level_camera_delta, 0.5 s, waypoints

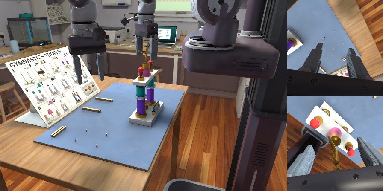R 10 186 842, 0 100 0, -53 0 85, 94. L -157 195 582, 0 100 0, -90 0 -43, 53. Base. Camera 471, 0 40 92, 100 0 0

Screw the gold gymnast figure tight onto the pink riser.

R500500500500404500500 L500500500500500500500 B500500500
